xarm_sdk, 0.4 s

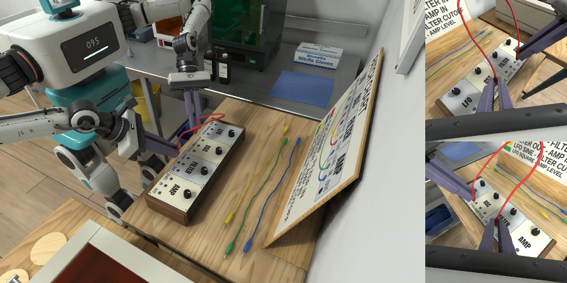R 509 -120 127, 42 54 -73, 69 -71 -12, 10. L 507 2 130, 42 -54 -73, -69 -71 13, 10. Base. Camera 882 -509 657, -38 62 -69, 87 49 -4
right.set_servo_cartesian([508.7, -120.1, 126.9, -170.5, -42.6, 38.0])
right.set_gripper_position(66)
left.set_servo_cartesian([507.5, 2.2, 129.9, 170.2, -41.9, -37.7])
left.set_gripper_position(66)
base.move(0.0, 0.0, 0.0)

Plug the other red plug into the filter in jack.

right.set_servo_cartesian([511.8, -112.8, 105.2, -177.3, -48.6, 42.9])
right.set_gripper_position(2)
left.set_servo_cartesian([510.9, -2.6, 108.5, 177.3, -47.7, -42.8])
left.set_gripper_position(0)
base.move(0.1, 0.0, 0.0)
